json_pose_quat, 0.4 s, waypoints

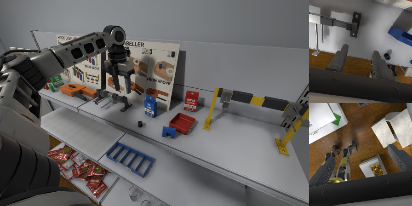R 389 -384 244, 0 0 -100, 0 -100 0, 110. L 413 498 124, 2 0 -100, 21 -98 0, 50. Base. Head 41 32. Camera 108 58 378, 64 55 -53, 65 -76 0
{"right": {"position": [0.389, -0.384, 0.244], "rotation": [0.001, -1.000, 0.000, 0.000], "gripper": 0.110}, "left": {"position": [0.413, 0.498, 0.124], "rotation": [0.001, -0.994, -0.106, -0.012], "gripper": 0.050}, "base": [0.000, 0.000, 0.000], "head": [0.707, 0.560]}

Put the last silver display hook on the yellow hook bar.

{"left": {"position": [0.371, 0.608, 0.102], "rotation": [0.003, -0.994, -0.107, -0.013]}}
